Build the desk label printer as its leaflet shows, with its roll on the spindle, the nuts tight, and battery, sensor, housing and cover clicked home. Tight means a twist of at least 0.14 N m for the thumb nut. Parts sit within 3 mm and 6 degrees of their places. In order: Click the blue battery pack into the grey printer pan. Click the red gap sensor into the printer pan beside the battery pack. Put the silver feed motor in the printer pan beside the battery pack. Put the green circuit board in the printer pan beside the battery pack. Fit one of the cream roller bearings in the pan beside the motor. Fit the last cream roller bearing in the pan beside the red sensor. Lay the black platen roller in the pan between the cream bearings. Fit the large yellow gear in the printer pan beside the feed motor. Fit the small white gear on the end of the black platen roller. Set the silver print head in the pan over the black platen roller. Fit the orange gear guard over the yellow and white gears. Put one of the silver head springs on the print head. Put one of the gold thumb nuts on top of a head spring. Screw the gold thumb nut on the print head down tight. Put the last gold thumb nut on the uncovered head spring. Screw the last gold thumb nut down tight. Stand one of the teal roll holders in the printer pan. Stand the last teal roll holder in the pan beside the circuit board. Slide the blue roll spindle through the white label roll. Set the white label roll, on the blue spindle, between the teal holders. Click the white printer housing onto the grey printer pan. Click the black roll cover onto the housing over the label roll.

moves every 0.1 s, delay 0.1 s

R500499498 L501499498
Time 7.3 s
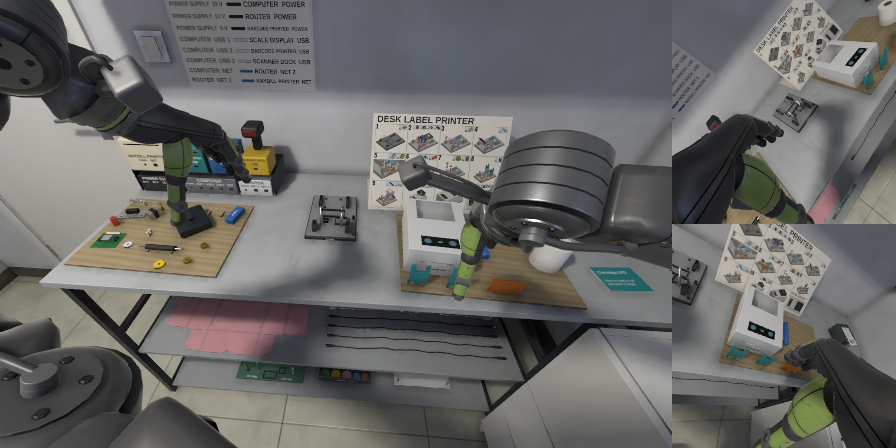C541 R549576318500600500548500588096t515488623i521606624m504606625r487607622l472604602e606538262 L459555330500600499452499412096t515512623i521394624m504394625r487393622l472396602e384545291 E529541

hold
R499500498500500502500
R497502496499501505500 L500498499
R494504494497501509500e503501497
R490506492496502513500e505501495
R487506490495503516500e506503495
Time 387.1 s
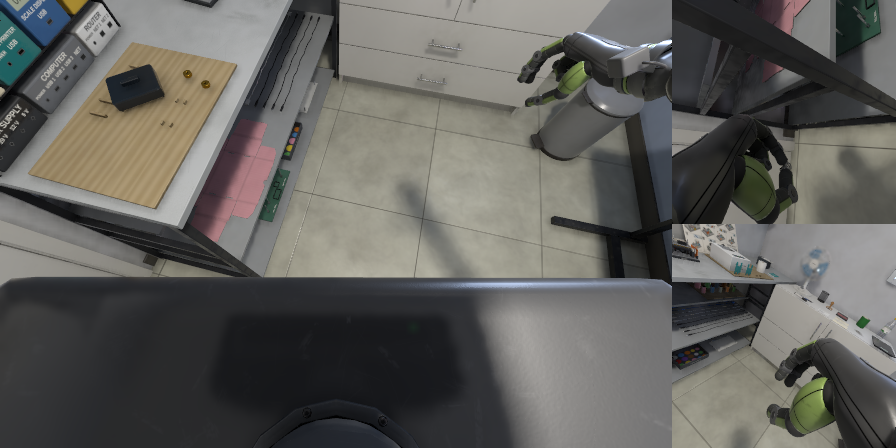C569 R589592353473593524492473596029t515525625i523569625m506569625r490540566l478539559e635546249 L399730276463591483543500410000t518466606i519446608m506456567r490458560l479460554e413617231 E500569

R499493500e500493500 L500493500e500493500
L500496499
hold
hold
hold
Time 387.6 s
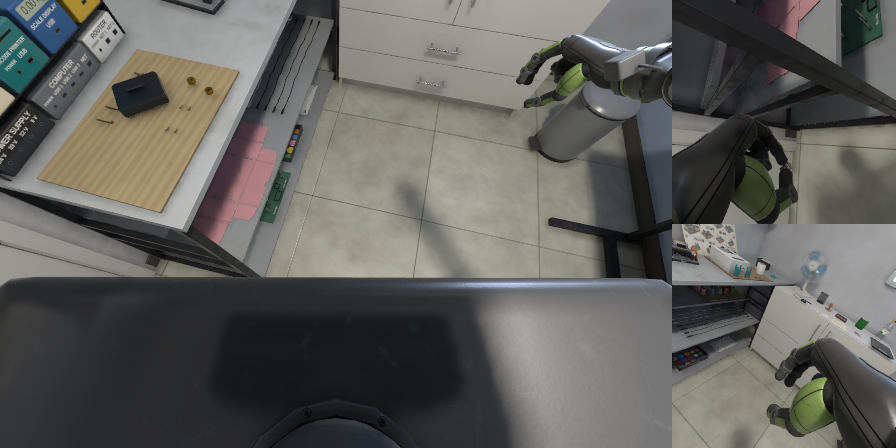C569 R589593354473593524492473596029t515525625i523569625m506569625r490540566l478539559e635546250 L399731276463591483543500410000t518466606i519446608m506456567r490458560l479460554e413618232 E500569

B500500501
B500500505
B500500512
B500500521
B500500529
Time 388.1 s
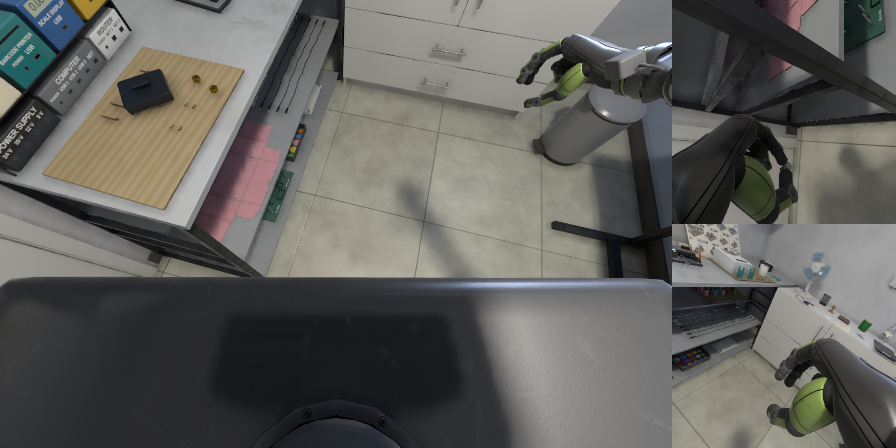C569 R589593354473593524492473596029t515525625i523569625m506569625r490540566l478539559e635546250 L399730276463591483543500410000t518466606i519446608m506456567r490458560l479460554e413618232 E500569

B500500536
B500501542
B500501549
B500500556
B499500561
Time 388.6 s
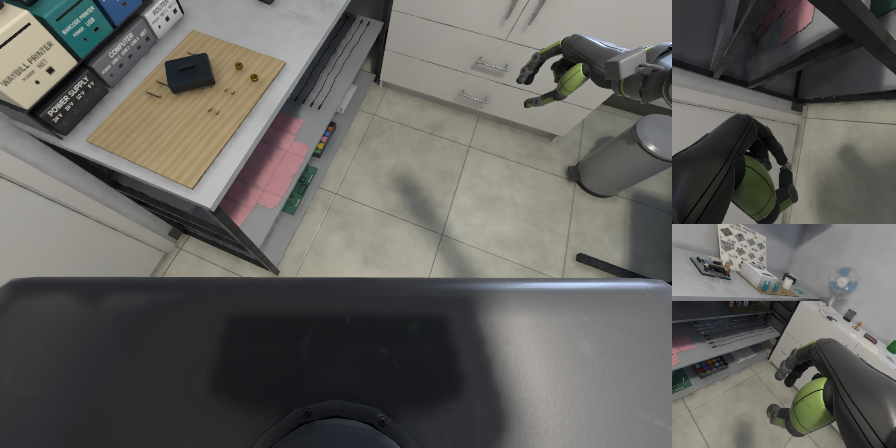C569 R589593354473593524492473596029t515525625i523569625m506569625r490540566l478539559e635546250 L399730276463591483543500410000t518466606i519446608m506456567r490458560l479460554e413618232 E500569

B499501566
B500501571
B500500574
B500500577
B500501580
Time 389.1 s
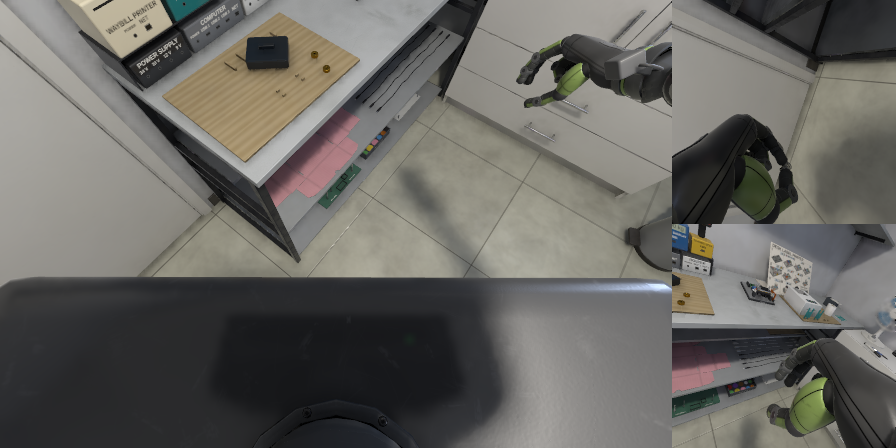C569 R589593354473593524492473596029t515525625i523569625m506569625r490540566l478539559e635546246 L399730276463592483543500410000t518466606i519446608m506456567r490458560l479460554e413618234 E500569

B500501581
B499500581
B499500582
B500501582
B500501580
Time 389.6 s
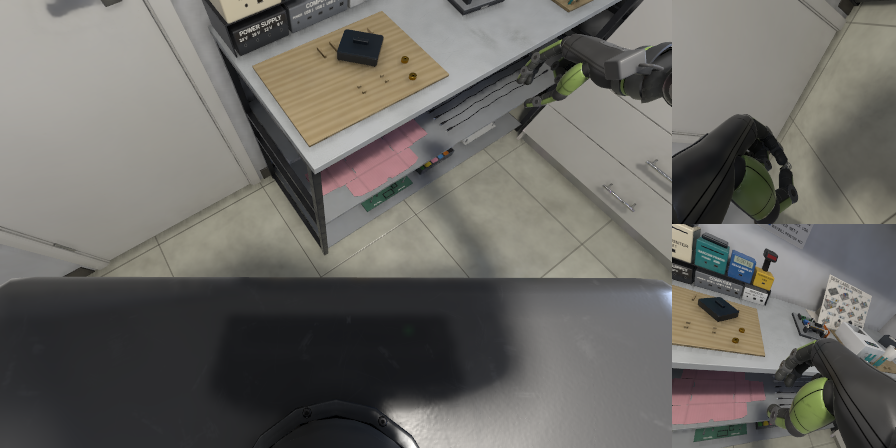C569 R589593354473593524492473596029t515525625i523569625m506569625r490540566l478539559e635546245 L399730276463592483543500410000t518466606i519446608m506456567r490458560l479460554e413618235 E500569

L499500501 B500501577
B500500574
B500500570
B499501566
B499501561
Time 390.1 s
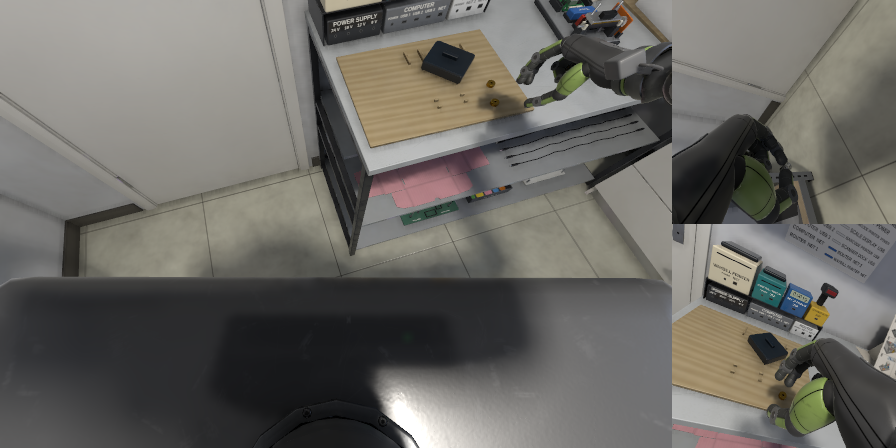C569 R589593354473593524492473596029t515525625i523569625m506569625r490540566l478539559e635546250 L399730276463592483543500410000t518466606i519446608m506456567r490458560l479460554e413618232 E500569

B500500555
B500500549
B500500542
B500500535
B500500528
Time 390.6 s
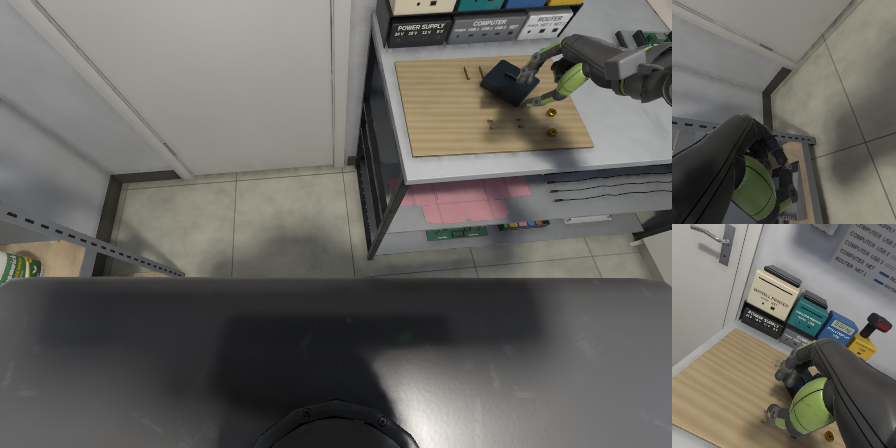C569 R589593354473593524492473596029t515525625i523569625m506569625r490540566l478539559e635546248 L398730276463592483543500410000t518466606i519446608m506456567r490458560l479460554e413618233 E500569

B500501521
B500501513
hold
hold
hold
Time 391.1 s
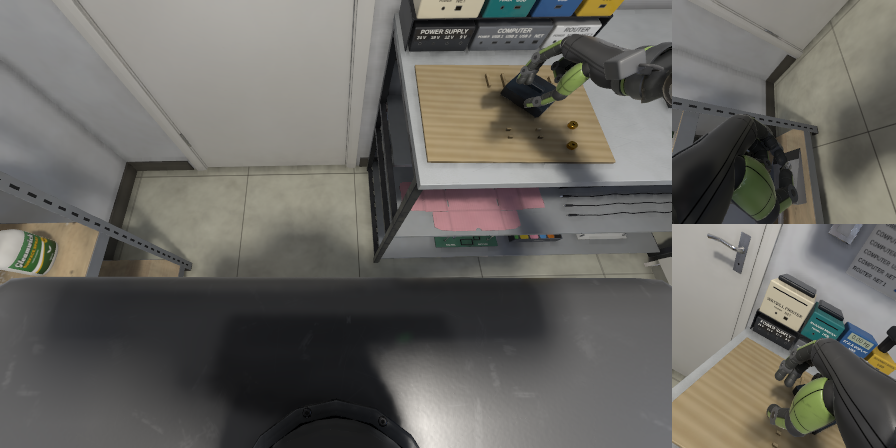C569 R589593354473593524492473596029t515525625i523569625m506569625r490540566l478539559e635546250 L399730276463592483543500410000t518466606i519446608m506456567r490458560l479460554e413618232 E500569

L500499502 B500500500
L503498511501500499500
L509495527503501497500
L517490545506501494500e497500517
L523483563509501491500e494499525
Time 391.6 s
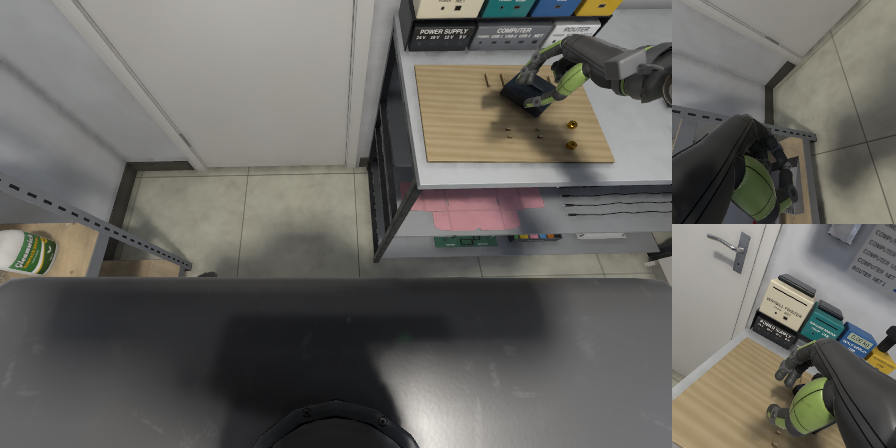C569 R589593354473593524492473596029t515525625i523569625m506569625r490540566l478539559e635546250 L402729285466593486542502409000t518466606i519446608m506456567r490458560l479460554e413618234 E500569

L531474579511502487500e492497530
L539463591515503483500e489494535
L547449597519504479500e487490538
L554436597523506474500e484485540
L556428588524508471500e483482539
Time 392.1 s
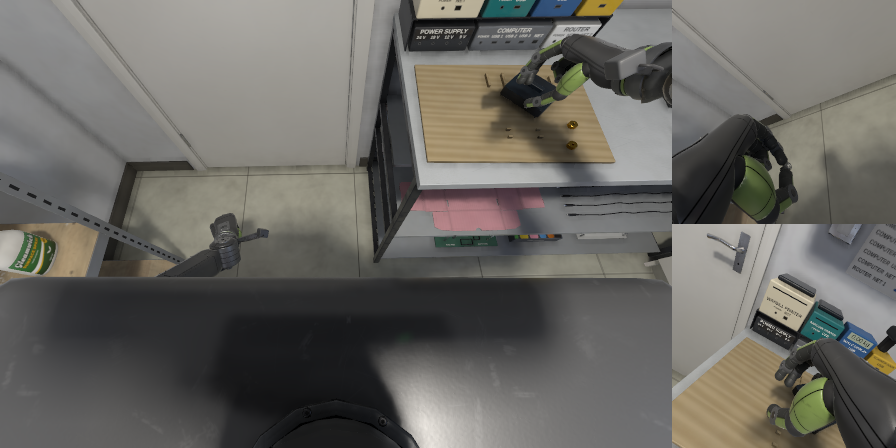C569 R589593353473593524492473596029t515525625i523569625m506569625r490540566l478539559e635546249 L421712327492599510540513409000t518466606i519446608m506456567r490458560l479460554e408615251 E500569

L552427571522509472500t499499499i501503498e485481534
L546431554519509474500t499498499e488483528
L541437541515510477500i501504497m500500499r499500499l500499499e492485522
L536442531512510479500t499497498m500500498r499500498e494487518
L532446523510510481500t500497498m500500497l500499498e495489515
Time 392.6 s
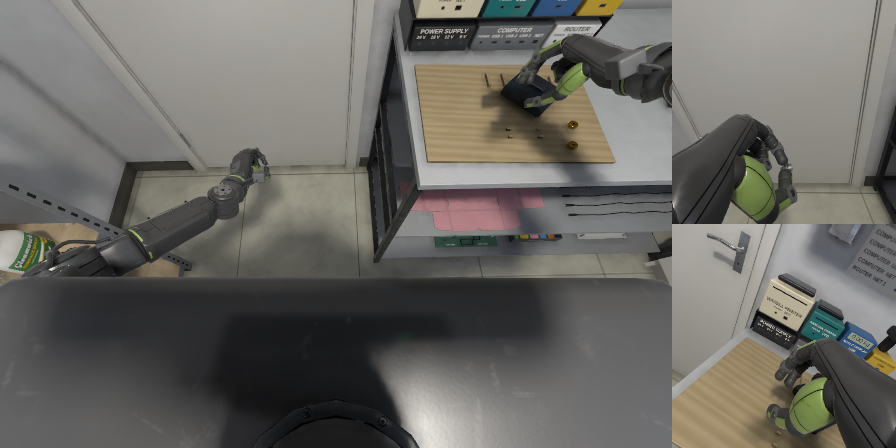C569 R589593353473593524492473596029t515525625i523569625m506569625r490540566l478539559e635546249 L453671366546578543535528411000t517466607i519446607m506456566r490458559l479459554e401606268 E500569

L529451517509509484500t500495498i501505498r500499498e497491512
L525456512507508487500m500499498r500499498l500499498e499493509
L520464508505508489500e499495506
L515471505503506492500t500496498i500504498
L510480503502504494500
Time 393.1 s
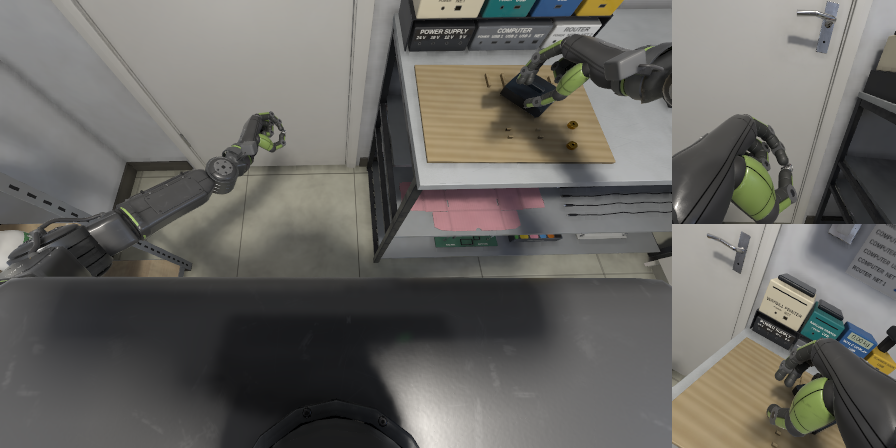C569 R589593353473593524492473596029t515525625i523569625m506569625r490540566l478539559e635546249 L468647374571557542528531409000t517466607i520447608m506455563r490457556l478458551e400601275 E500569

L505488501502503496500t500498498i500502499m500501502r500500501l501501502
L501495499t500497498i500503499m500501503r500501502
Lm500501503r500501503l501501503
Lt500498498m500500503
Lm500500502
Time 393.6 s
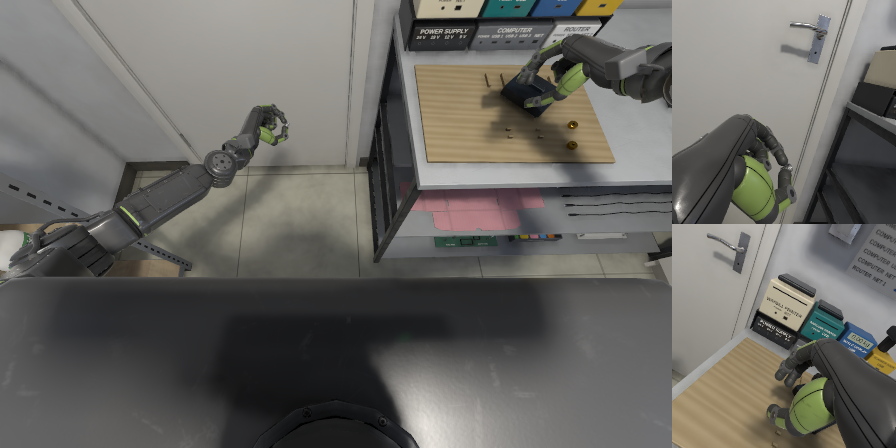C569 R589593353473593524492473596029t515525625i523569625m506569625r490540566l478539559e635546249 L470643374574553540527532409000t516466607i519446609m506456566r490458559l479459553e400601275 E500569

L500500499
hold
L500498499
L501495498499501500500
L502491497499502500500
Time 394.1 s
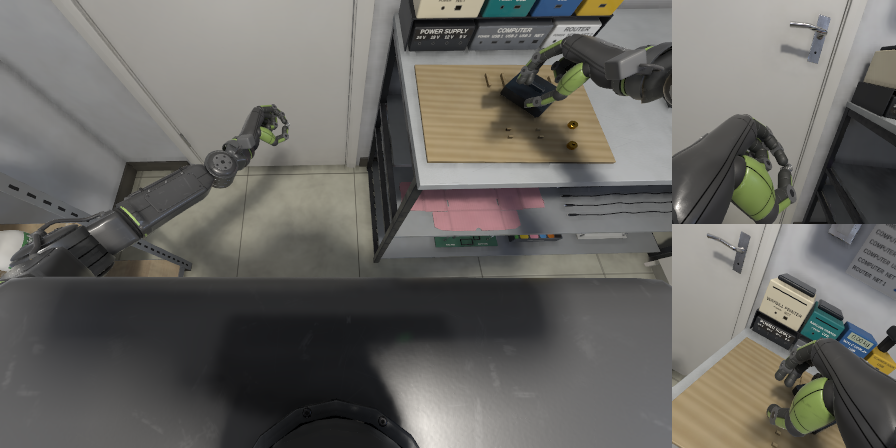C569 R589593353473593524492473596029t515525625i523569625m506569625r490540566l478539559e635546249 L471642374575553540526531409000t516466606i519446609m507456567r490458560l479459554e400601275 E500569

L504487496499503499500
L506483494498504498500
L507479493497505498500
L510476491497506498500
L512473489496506498500
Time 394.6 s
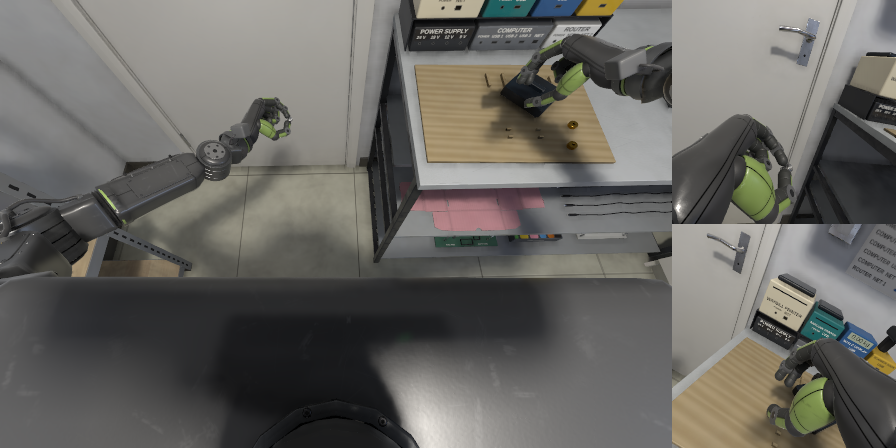C569 R589593353473593524492473596029t515525625i523569625m506569625r490540566l478539559e635546249 L474634371578553532521527406000t516466606i519446609m507456567r490458560l479459554e395593279 E500569

L512470489496507498500
L511469489496508498500
L512470488496508497500
L513470489496507497500e494468514
L513470489496508497500e495463515
